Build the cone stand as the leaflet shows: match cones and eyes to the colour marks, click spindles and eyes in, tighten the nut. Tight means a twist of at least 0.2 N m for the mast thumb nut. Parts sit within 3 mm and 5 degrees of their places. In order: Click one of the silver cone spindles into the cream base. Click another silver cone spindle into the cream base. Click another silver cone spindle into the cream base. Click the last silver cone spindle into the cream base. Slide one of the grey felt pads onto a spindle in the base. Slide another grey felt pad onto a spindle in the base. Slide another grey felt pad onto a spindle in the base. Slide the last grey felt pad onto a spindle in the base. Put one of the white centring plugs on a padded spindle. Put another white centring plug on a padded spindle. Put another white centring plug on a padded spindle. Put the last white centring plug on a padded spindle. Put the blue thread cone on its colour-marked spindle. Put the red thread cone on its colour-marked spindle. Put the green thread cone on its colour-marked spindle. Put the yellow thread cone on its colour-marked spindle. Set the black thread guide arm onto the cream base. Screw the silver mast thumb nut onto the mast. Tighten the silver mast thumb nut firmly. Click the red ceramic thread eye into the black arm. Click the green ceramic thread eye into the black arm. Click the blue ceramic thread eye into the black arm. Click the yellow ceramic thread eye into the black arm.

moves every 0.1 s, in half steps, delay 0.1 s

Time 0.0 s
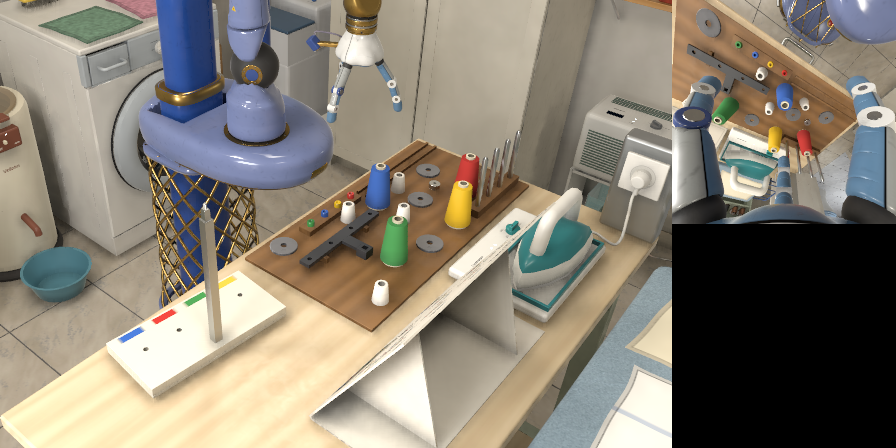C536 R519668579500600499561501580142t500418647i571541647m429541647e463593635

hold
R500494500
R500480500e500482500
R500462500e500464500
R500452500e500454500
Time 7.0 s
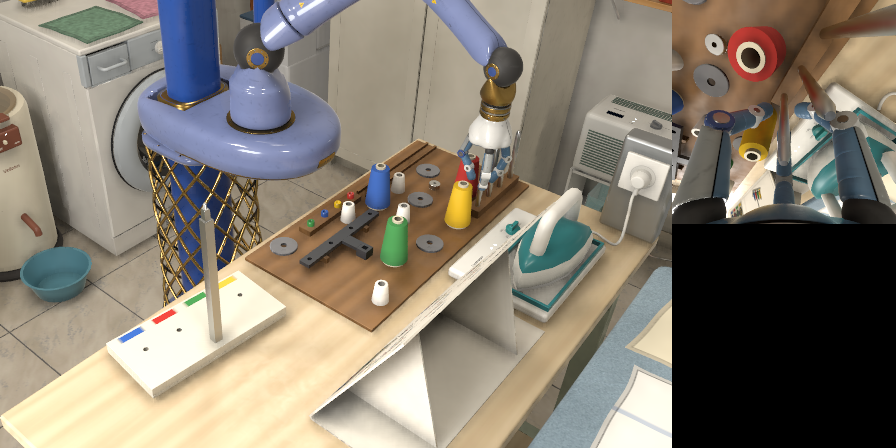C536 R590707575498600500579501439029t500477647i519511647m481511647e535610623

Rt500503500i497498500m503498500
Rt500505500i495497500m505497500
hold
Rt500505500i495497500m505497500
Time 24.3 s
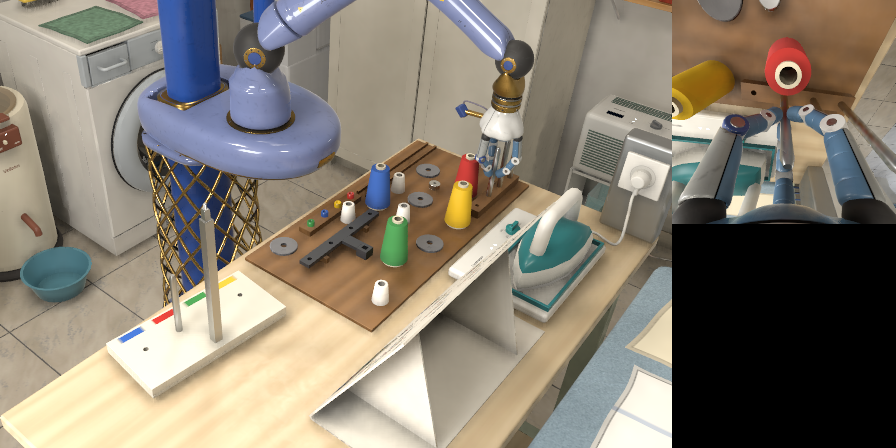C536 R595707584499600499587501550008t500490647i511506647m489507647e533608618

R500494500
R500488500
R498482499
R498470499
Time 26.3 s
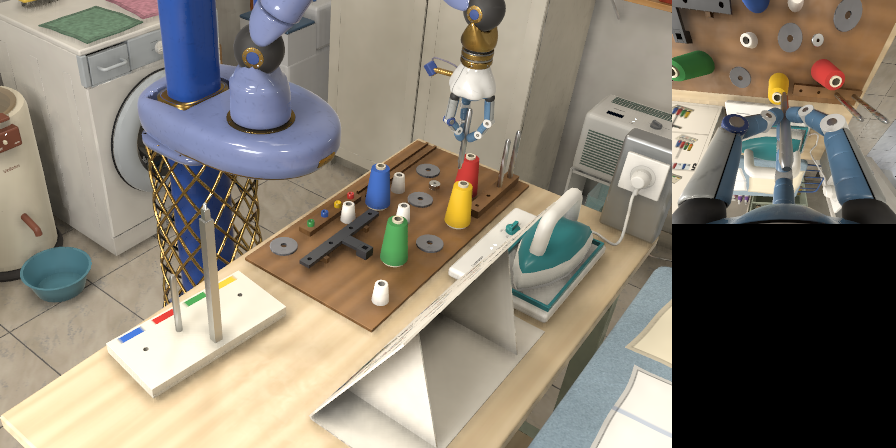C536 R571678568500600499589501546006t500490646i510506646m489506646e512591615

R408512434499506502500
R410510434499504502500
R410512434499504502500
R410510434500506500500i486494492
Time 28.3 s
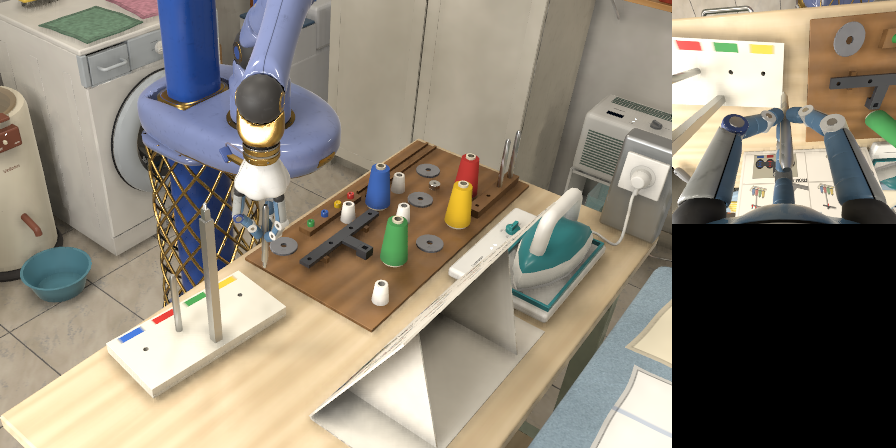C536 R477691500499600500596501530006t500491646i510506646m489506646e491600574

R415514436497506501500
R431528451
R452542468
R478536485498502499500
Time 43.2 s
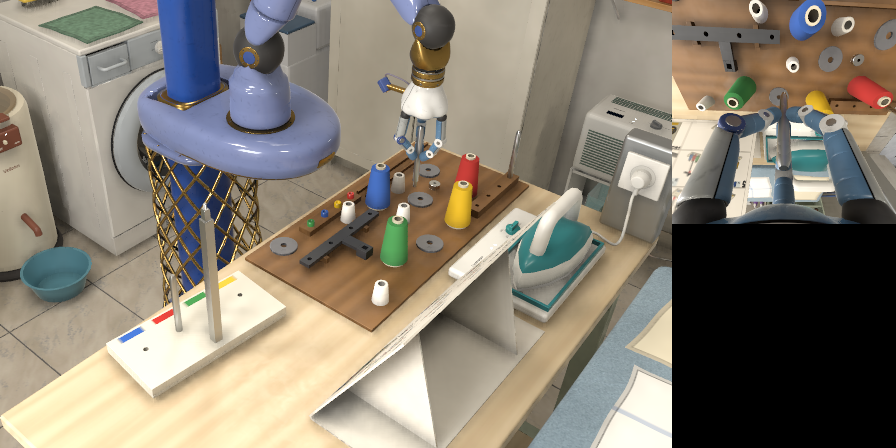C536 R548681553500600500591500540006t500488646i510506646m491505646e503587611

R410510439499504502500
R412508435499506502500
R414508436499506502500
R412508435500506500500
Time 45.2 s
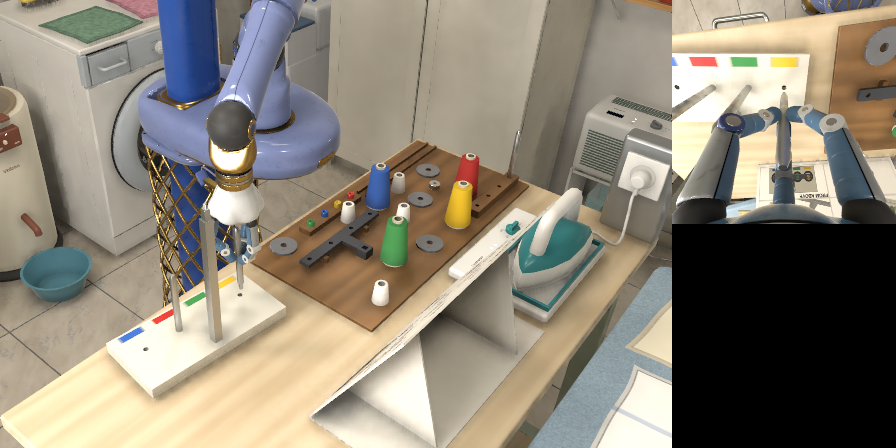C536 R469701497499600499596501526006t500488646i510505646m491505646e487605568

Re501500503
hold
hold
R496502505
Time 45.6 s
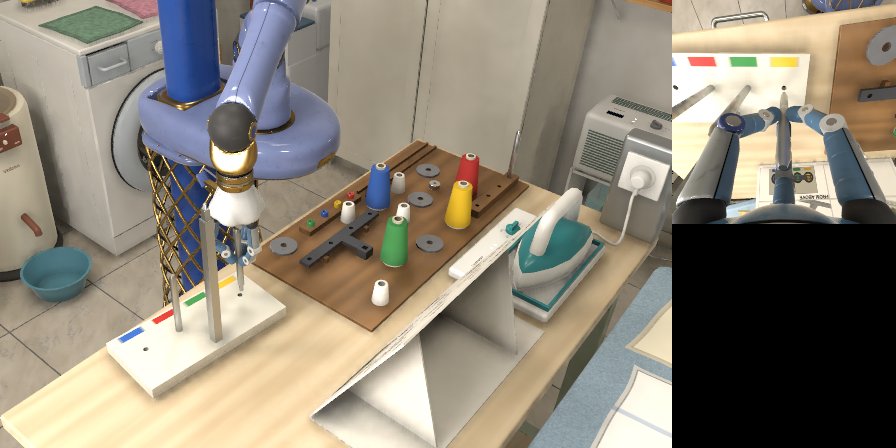C536 R469701497499600499596501526006t500488646i510505646m491505646e488605568

R493508506
R496510505
R499510502
R500508500
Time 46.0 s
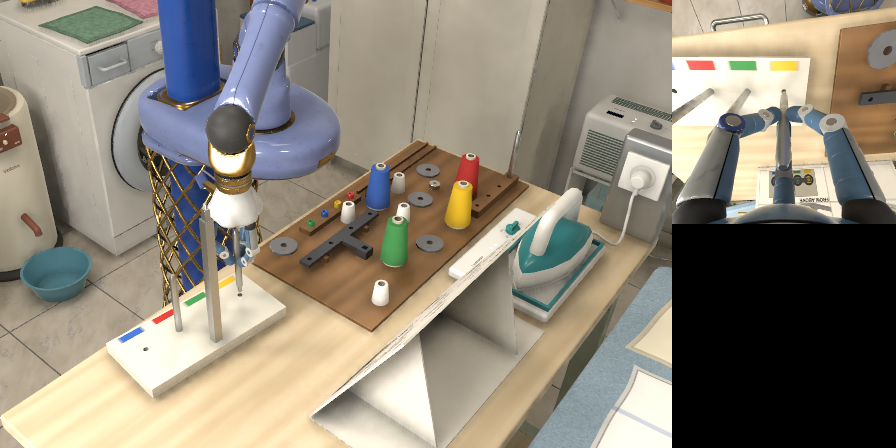C536 R468703498499600499596501526006t500488646i510505646m491505646e487605568

R500508500
R500508500
R500506500
R500506500
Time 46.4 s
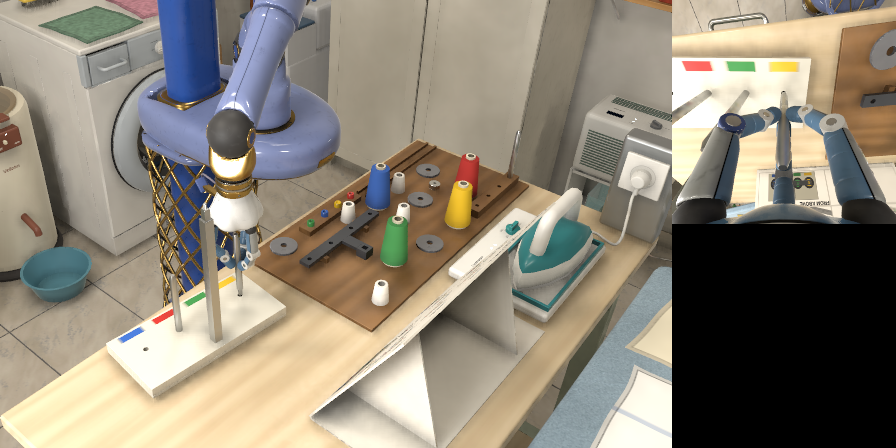C536 R468705498499600499596501526006t500488646i510505646m491505646e488606568

R498504499
hold
R500500500
hold
Rt500512494i486492492m512492493
hold
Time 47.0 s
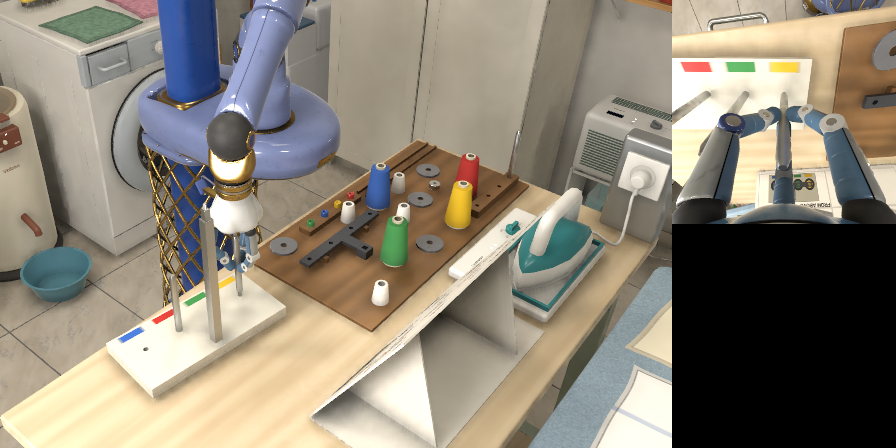C536 R468706498499600499596501526006t500488646i510505646m491505646e487606567

R499504502
R499510502
R500512500
R500512500
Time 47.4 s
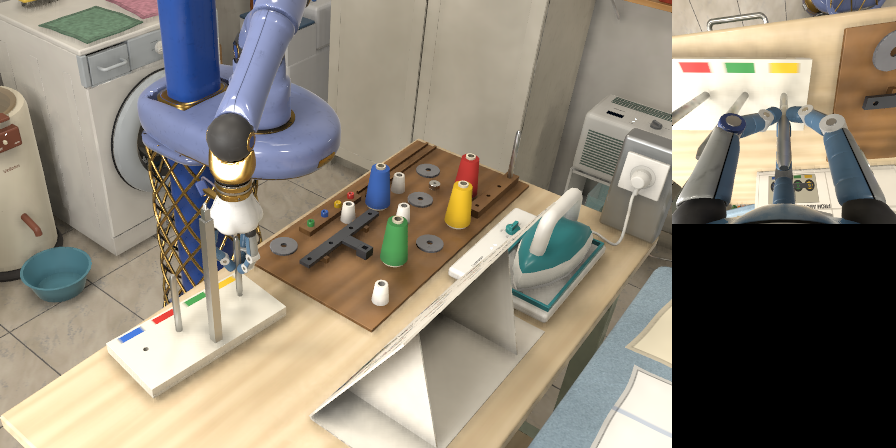C536 R468707498499600499596501526007t500488646i510506646m491505646e487606567

R500512500
R499512502
R499510502
R499508502
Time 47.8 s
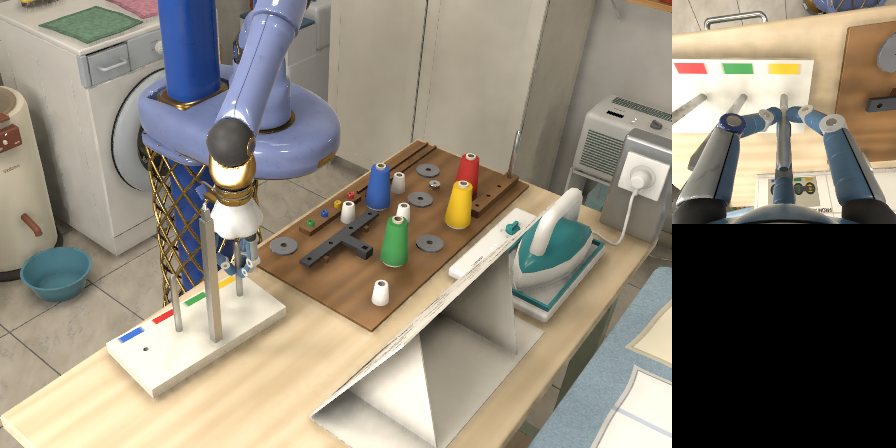C536 R468709498499600499596501526006t500488646i510506646m491505646e487607566

R499500502
R499492502
hold
R499494502
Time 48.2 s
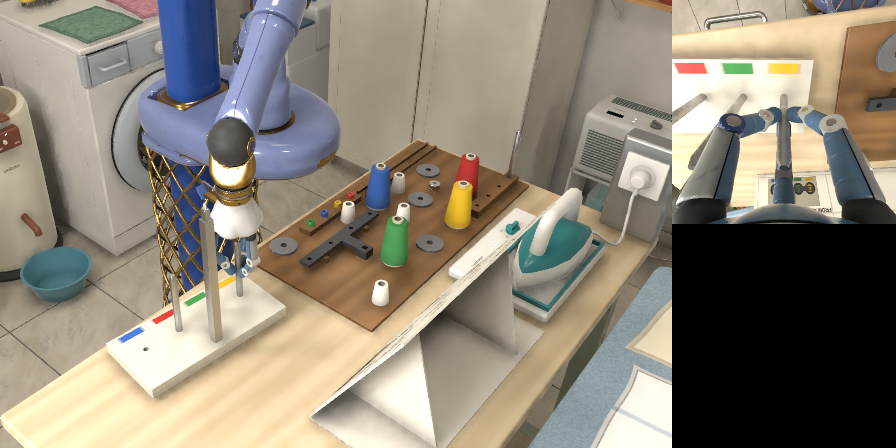C536 R468708498499600499596501526007t500488646i510506646m491505647e487607566

Rm514491491
hold
Rt500509496i490493494m510493494
Rt500503498i496498498m504498498
Rt500499500i501500500m499500500
Rt500499500i501501500m499501500
Rt500498500i502501500m499501500
R500498500t500498499m499501499
Rt500494500i505503500m495503499
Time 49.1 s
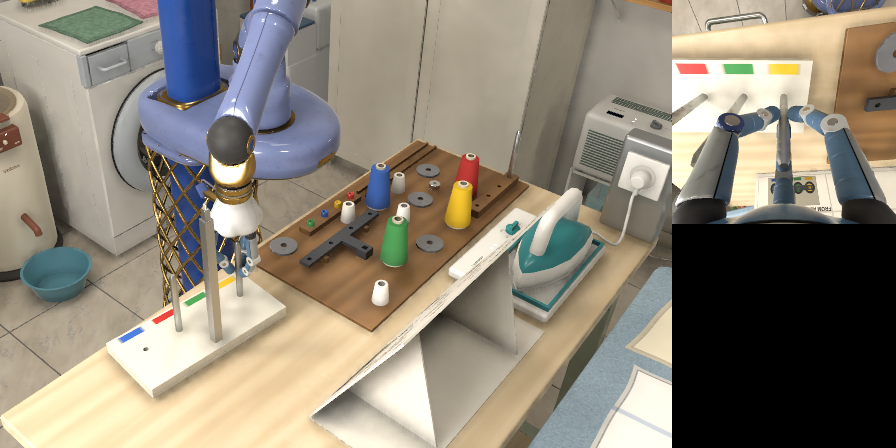C536 R468708498499600499596501526012t500486646i512507647m488507648e487607567

Rt500492500i508504500m490506499
Ri507504500m492505500
Rm495503500
Rm499501500
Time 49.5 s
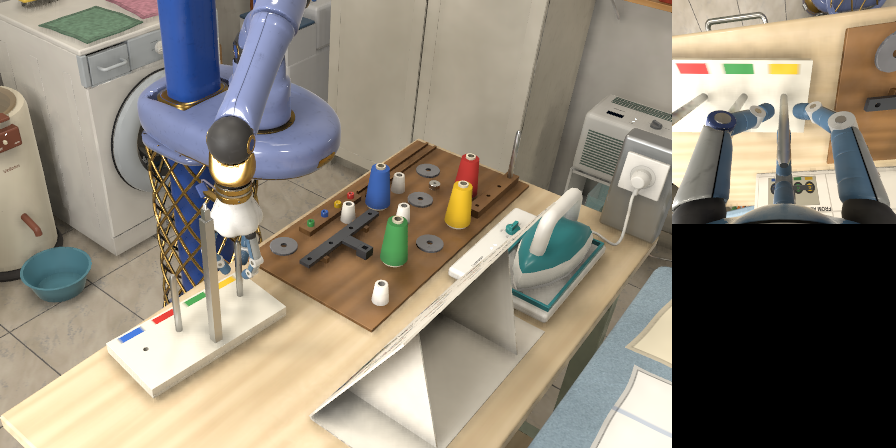C536 R468708498499600499596501526028t500478646i518511647m480511647e487607567

hold
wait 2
R500464500
R500426500
R501400503
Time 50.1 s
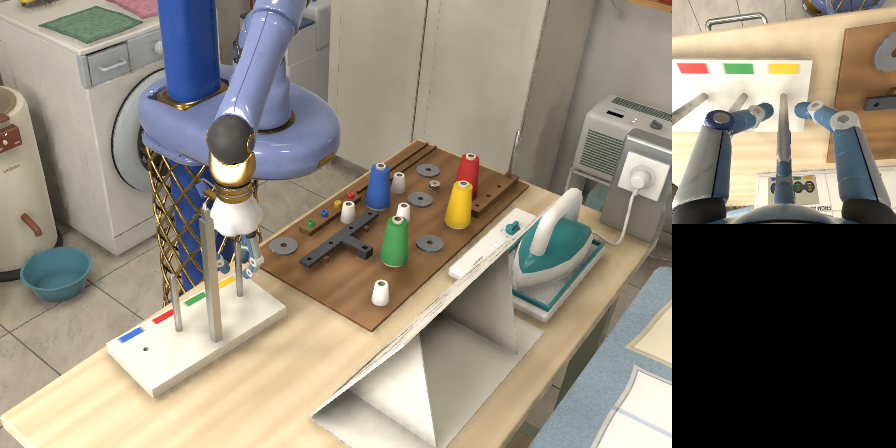C536 R468705498499600499596501526030t500478646i520511647m480512647e487606568

R505394504
R522400515
R544414530e516466547
R567442548
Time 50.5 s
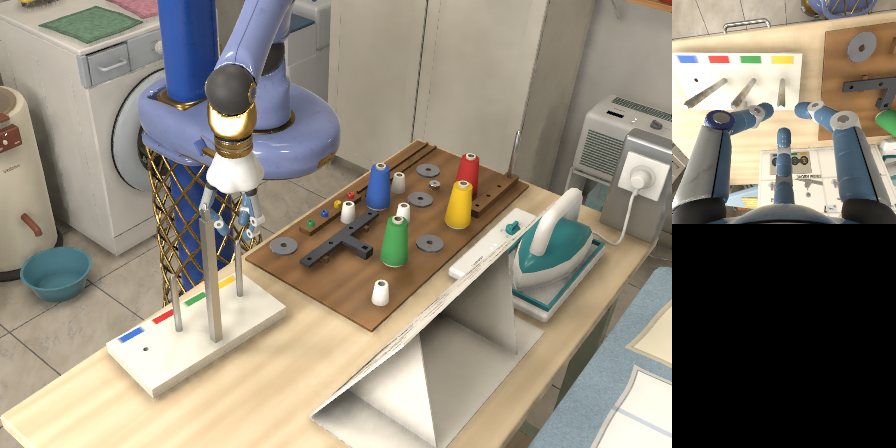C536 R469687499499600498596501526030t500478646i520511647m480512647e486598575

R583472561
R590494566
R592504566502500501500
R594506567
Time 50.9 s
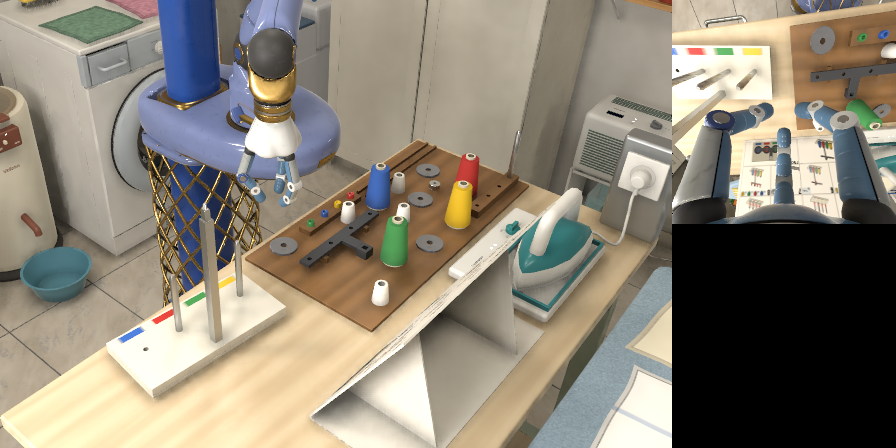C536 R486676511499600498596501526030t500478646i520511647m480512647e490590588

R595504570
R592504571
R591504570
R592504566
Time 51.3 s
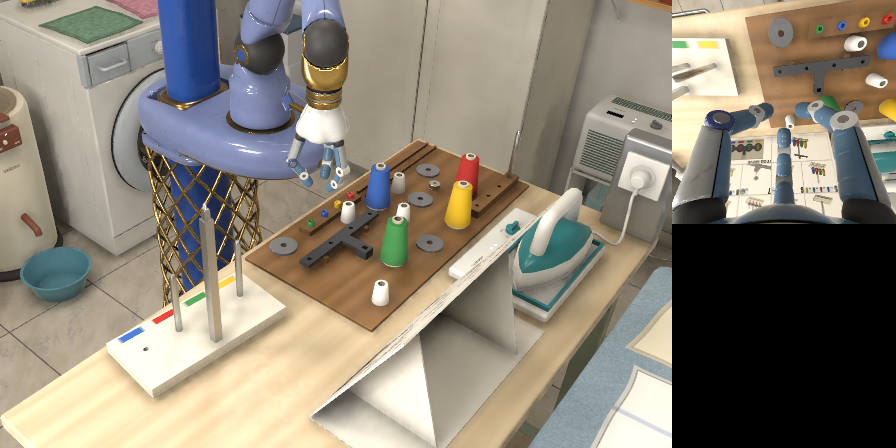C536 R506678526499600498597502526030t500478646i520511647m480512647e493586599

R593504565e518496535
R589504563
R588504567
R588502567
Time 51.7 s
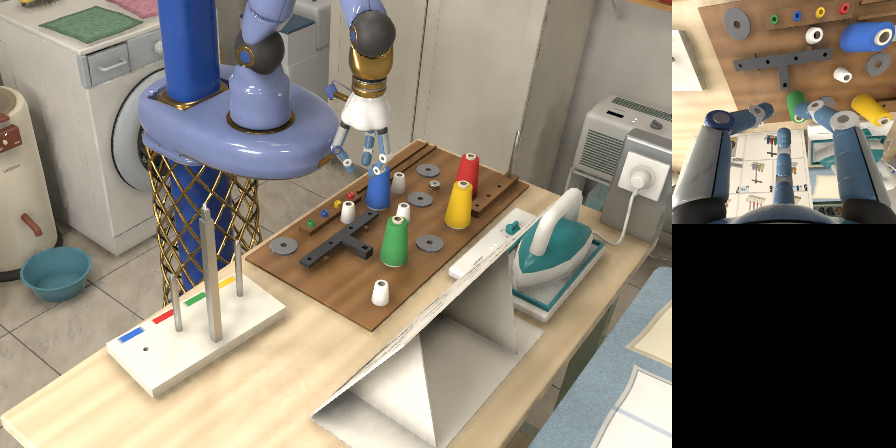C536 R525679539499600499597502526030t500478646i520511647m480512647e496585607

R588502567
R590502566
R591502568
R591504568
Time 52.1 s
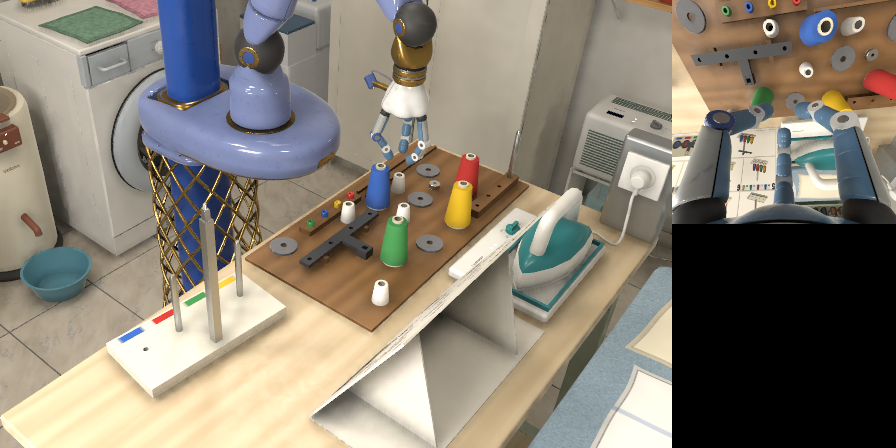C536 R543679553499600499597502526030t500478646i520511647m480512647e499585612

R593506569
R590506566
R588506565e543518521
R589506568e546522525
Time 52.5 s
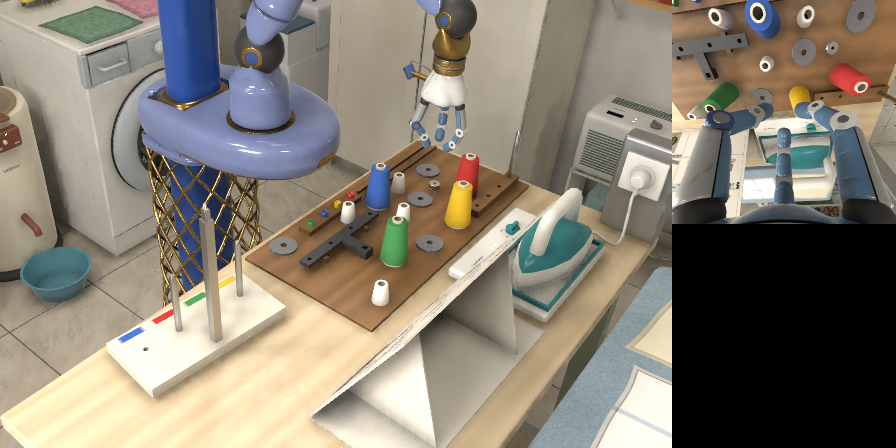C536 R563680567498600499597502526030t500478646i520511647m480512647e507588616

R591506570
R588504571
R588502571
R589502569
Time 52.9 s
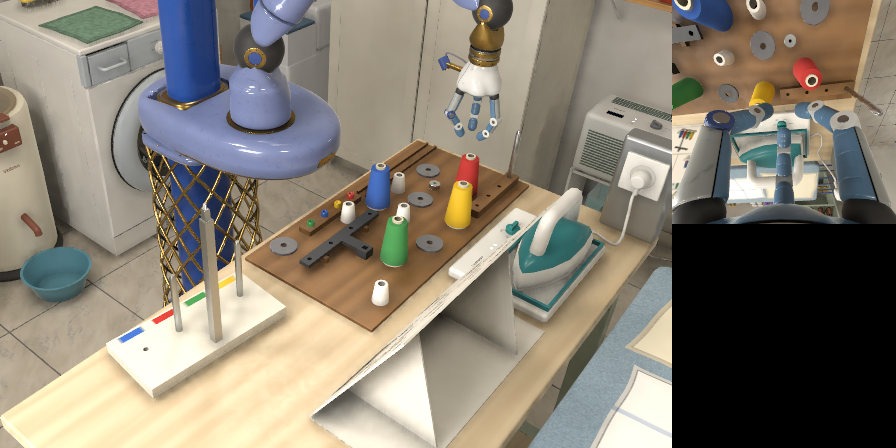C536 R582681582498600499597502526030t500478646i520511647m480512647e517593620

R592504566
R593506565
R586510564
R568524551
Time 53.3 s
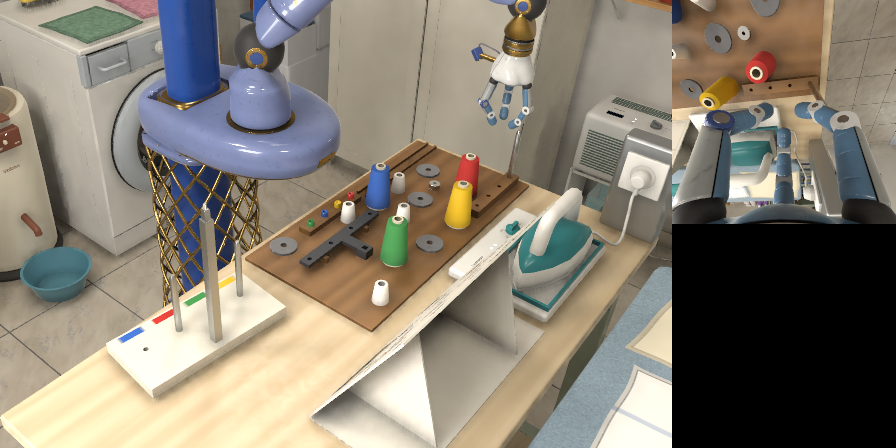C536 R601682596498600499597502526030t500478646i520511647m480512647e528602624

R549536534
R524528516
R507510505
hold
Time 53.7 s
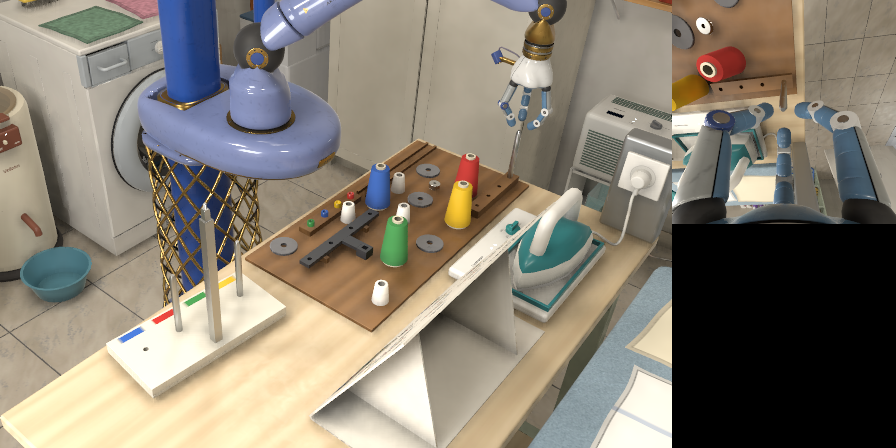C536 R612687604498600499596502526030t500478646i520511647m480512647e536611625

hold
hold
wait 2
R501498498
hold
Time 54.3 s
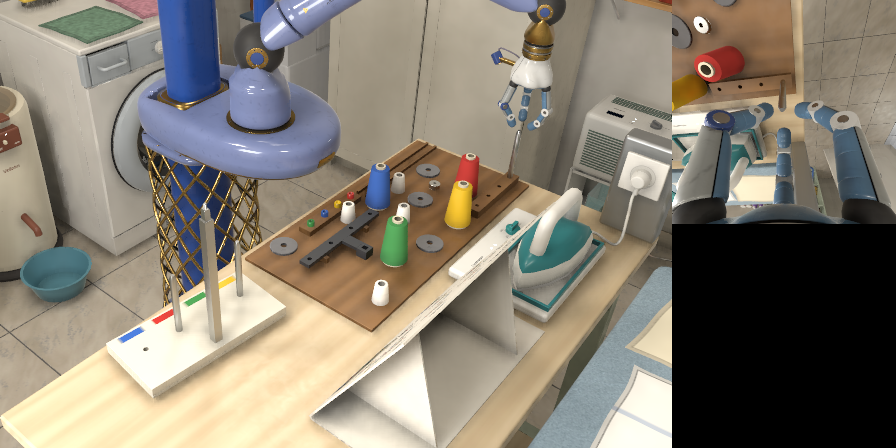C536 R612688604499600499597501526030t500478646i520511647m480512647e536611625

hold
hold
R497514501
R496532500e503504510
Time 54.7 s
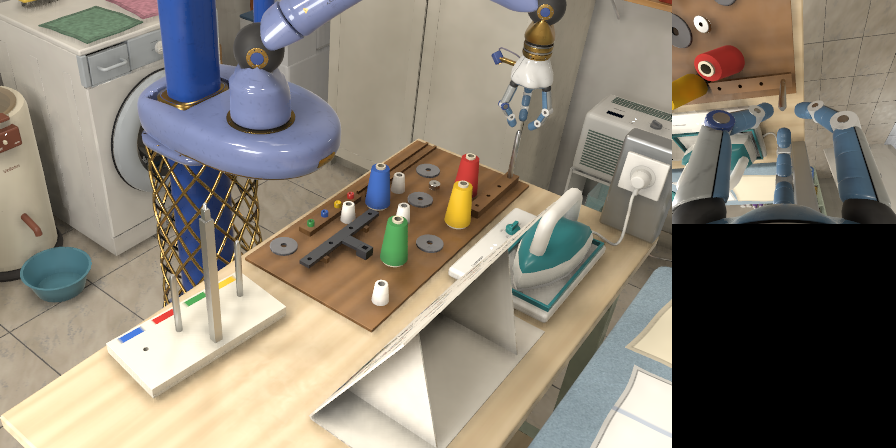C536 R612688604499600499597501526030t500478646i520511647m480512647e536611625

R496550499
R496560499
R497562497
R496556499
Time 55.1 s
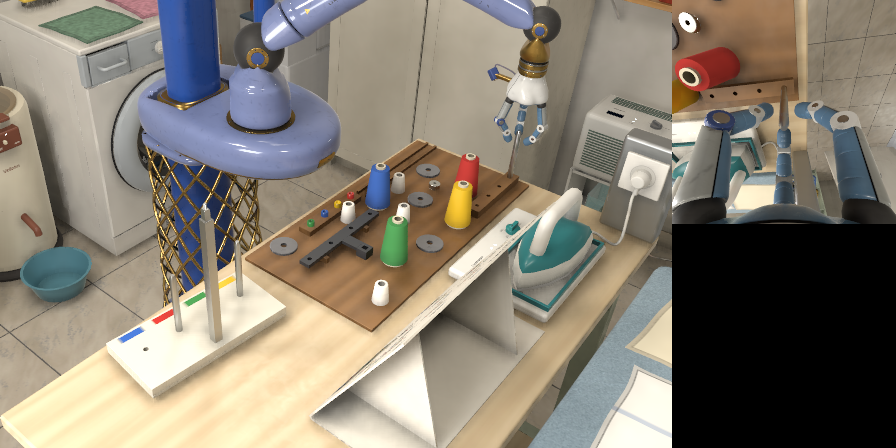C536 R611699604499600499596501526030t500478646i520511647m480512647e537613626

R498544499
R500530500
R500514500
hold
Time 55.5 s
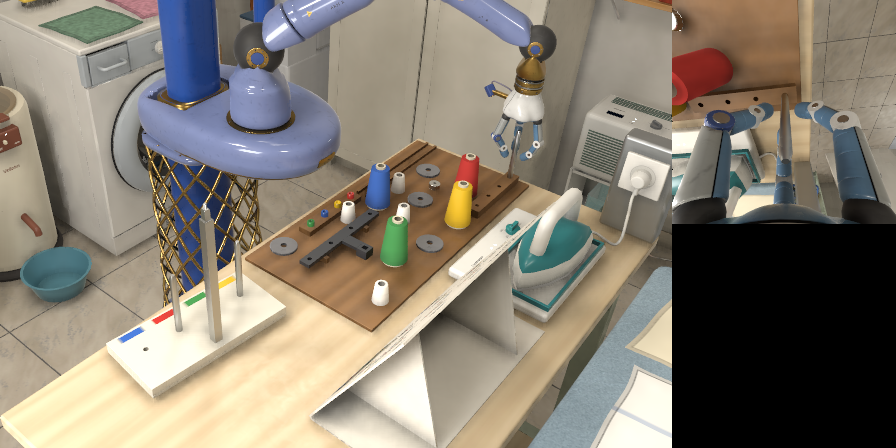C536 R611707604499600499596501526030t500478646i520511647m480512647e539616626

hold
Rt500502500i498499500m502499500
Rt500504500i496497500m504497500
hold
Rt500504501i496497500m504497500
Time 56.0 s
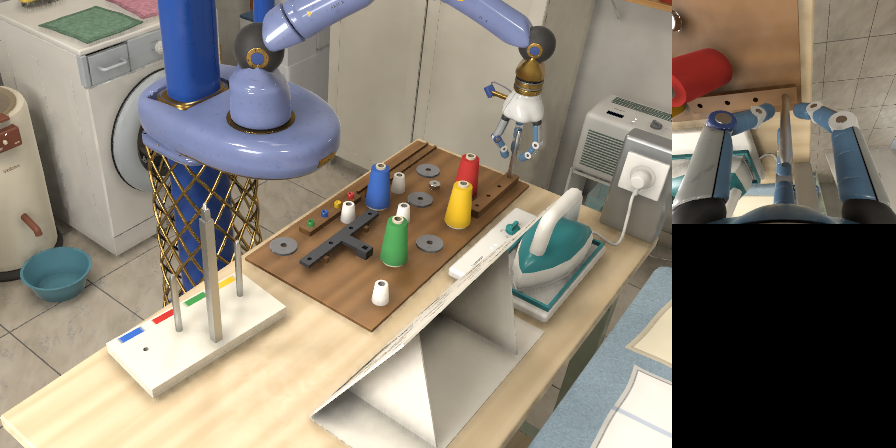C536 R611707604499600499597501526025t500480646i518510647m482510647e539616626

Rt500504501i495498500m505498500
Rt500504500i495498500m505498500
Rt500506500i495498500m505498500
Rt500506500i495497500m505497500
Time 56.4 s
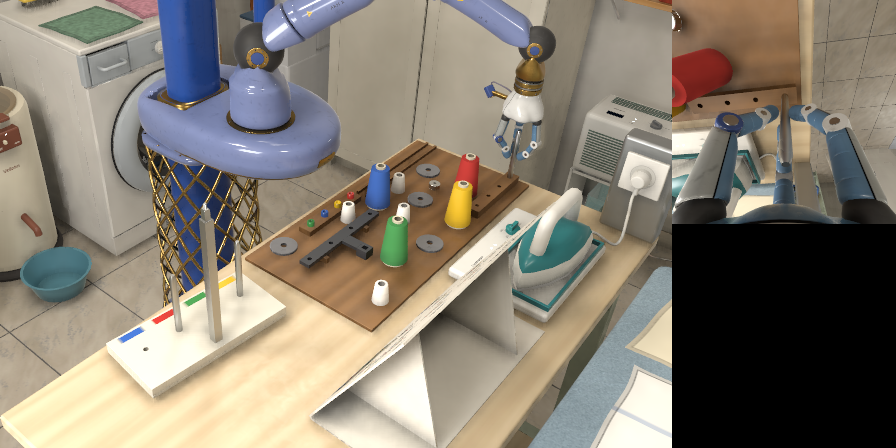C536 R611707604499600499597501526014t500485647i513507647m487508647e539616626

Rt500505500i495497500m505497500
Rt500502499i498499499m501499499
Rt500505497i493496496m507496496
Rt500509495i487493492m512493492
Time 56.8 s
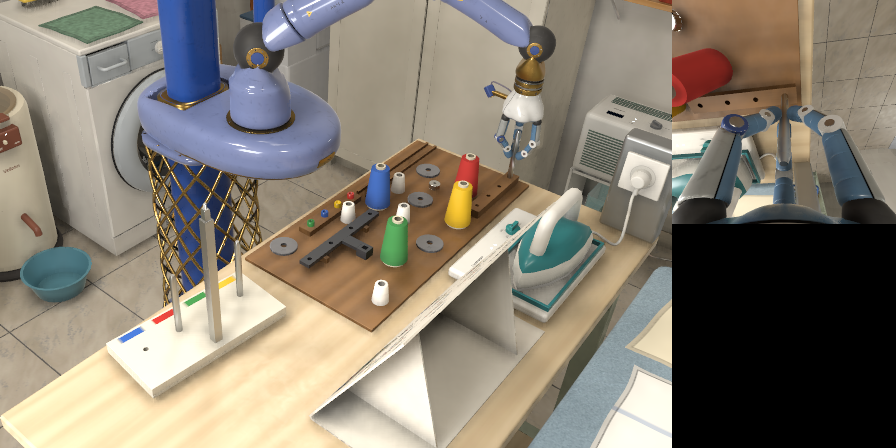C536 R611707604499600499597501526009t500488647i511506648m489507648e539616626

Rt500512493i484491489m516491489
R500496500m516491490
R500492500t500511494
R500488500i485492491m515492491
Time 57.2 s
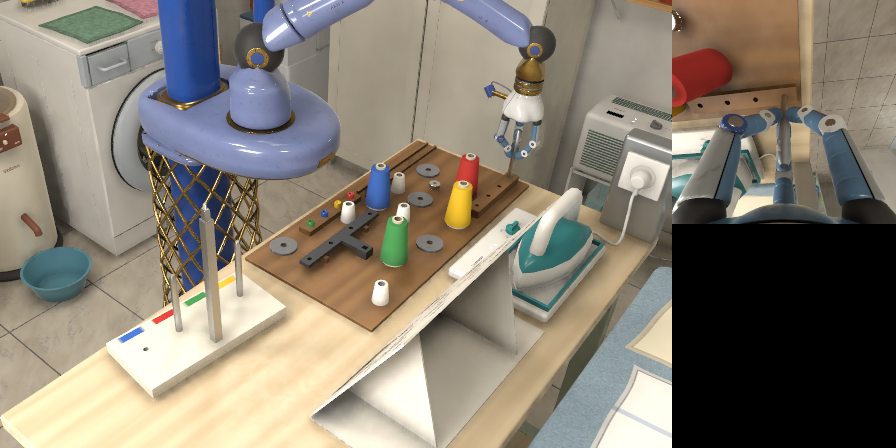C536 R611707604499600499597501526006t500489646i510506646m490506646e539616626

R498482499
R498470499
R499460502
R499470502
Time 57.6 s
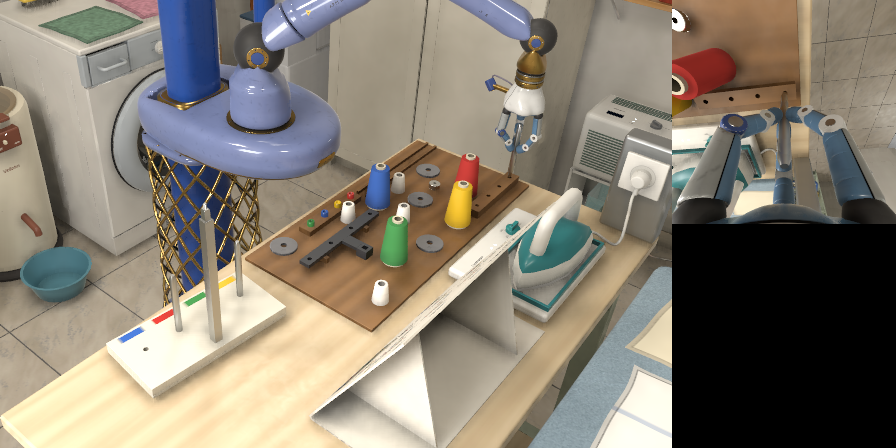C536 R611702604499600499597501526006t500489646i510506646m490506646e538614626

hold
hold
hold
R500466500
R502430501
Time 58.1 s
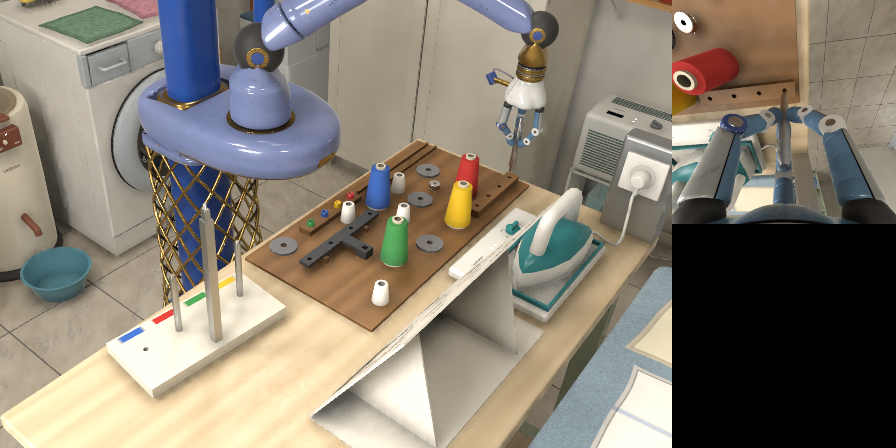C536 R611699604499600499597501526006t500489646i510506646m490506646e537613626

R502404501
R496402499
R475408488
R450424474e460454499
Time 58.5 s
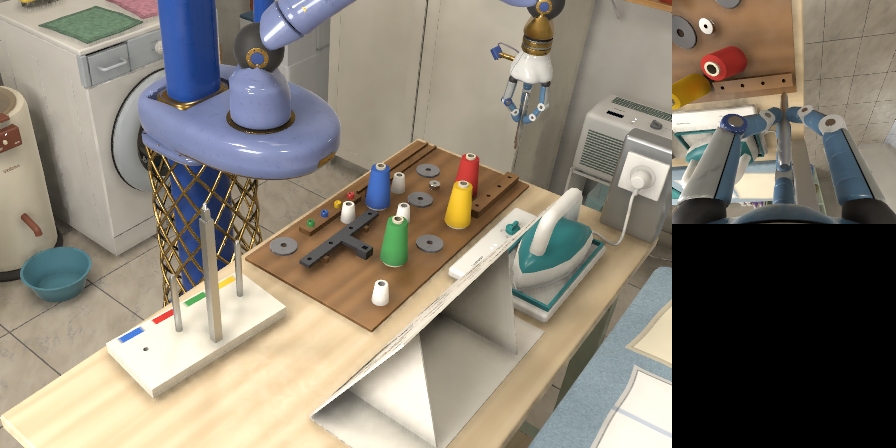C536 R611682604499600499597501526006t500490646i510506646m490506646e534609625

R429462461e448448501
R418498452e443446497
R413522448
R410530449
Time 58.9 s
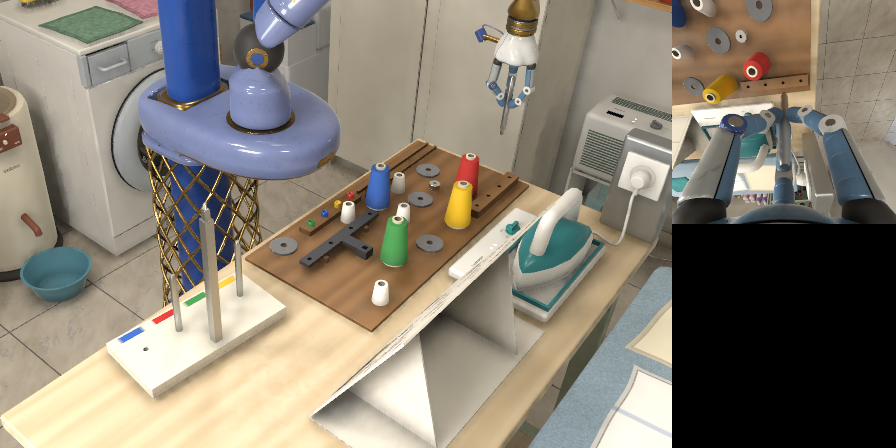C536 R598673597500600499596501526006t500490646i510506646m490506646e524598625

R411538452m516493491
R417544454
R439554465
R465556480
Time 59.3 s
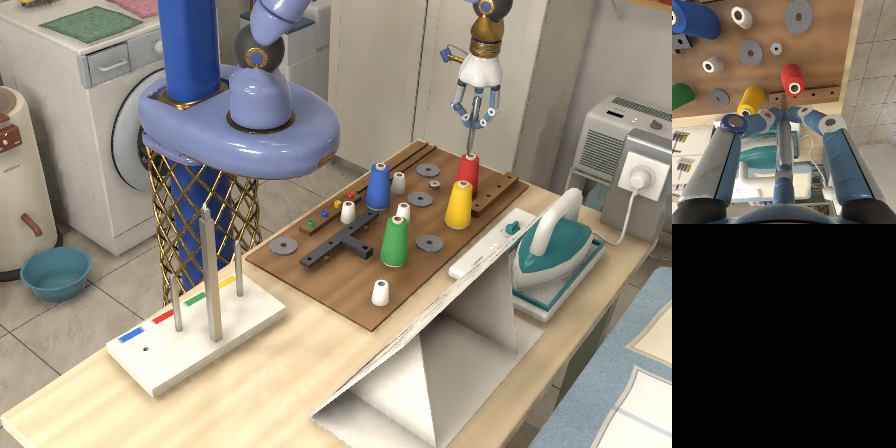C536 R579681587500600499596501526006t500490646i510506646m490506646e513590622

R486540492
hold
hold
R500498500
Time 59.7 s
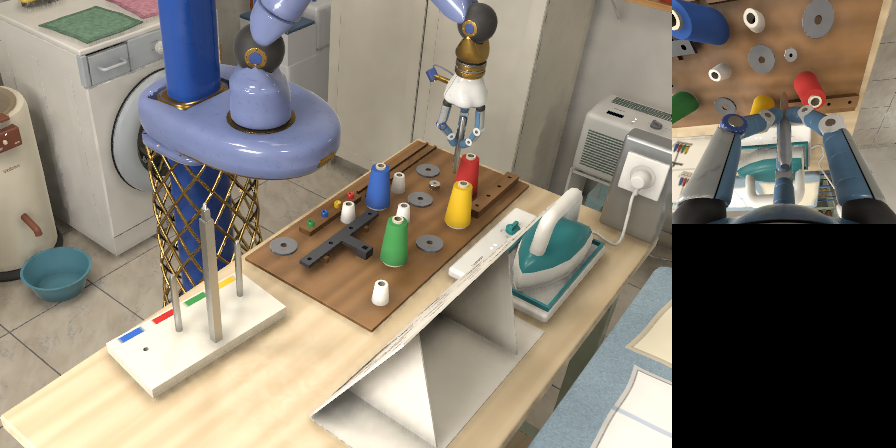C536 R575689584499600499597501526006t500490646i510506646m490506646e513591621

hold
B499495500
B496486500
B493475500
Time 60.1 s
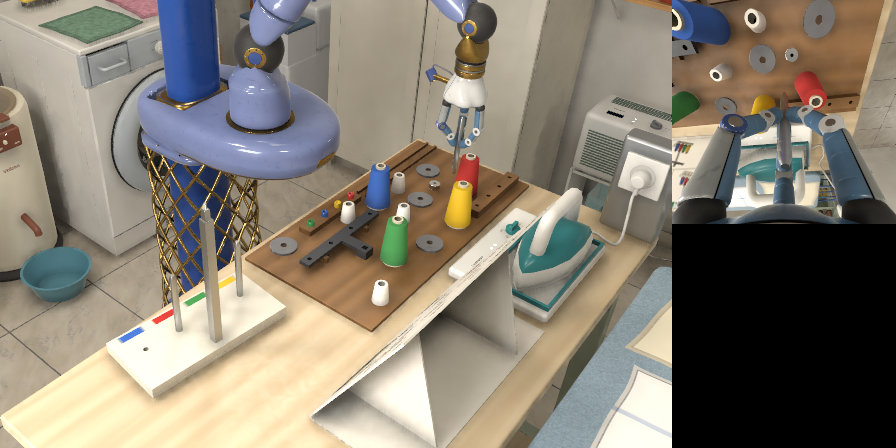C536 R574689583499600499596502526006t500490646i510506646m490506646e513591620

B491467500
B489460500
B488454500
B487452500
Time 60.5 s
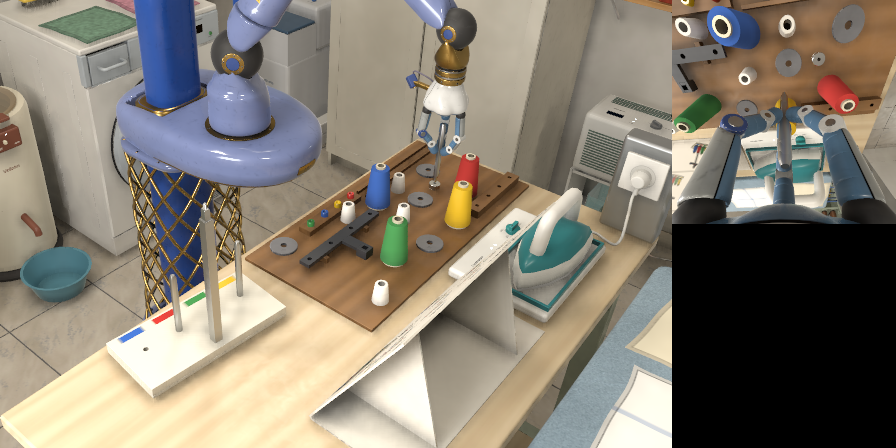C536 R561689574499600499597501526006t500490646i510506646m490506646e502591612

B487451500
B487453500
B489458501
B490465500
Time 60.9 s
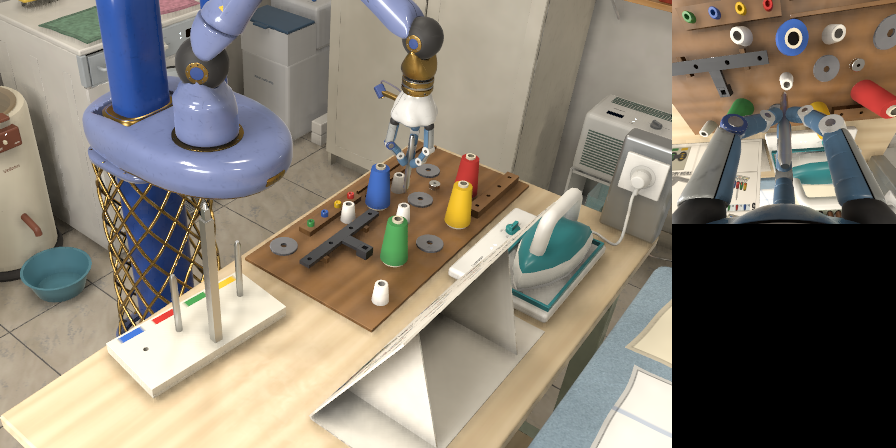C536 R545689561499600499597501526006t500490646i510506646m490506646e486591600

B493474500
B496484500
hold
hold
